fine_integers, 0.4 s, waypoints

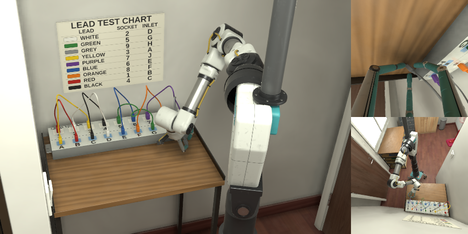R 230 -589 854, -20 -59 -78, 29 -80 53, 29, tips 0 -20 199, 18 10 199, -18 10 199. Base. Camera 100 1110 2116, 8 -83 -56, -99 -12 3
22957,-58922,85362,24890,2902,-3787,2851,0,-2041,19939,1792,1020,19940,-1817,1039,19934,0,0,0

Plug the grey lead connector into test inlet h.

23039,-58926,85220,24880,2896,-3769,1892,0,-1488,19939,1442,820,19940,-1467,860,19933,1,-7,-1
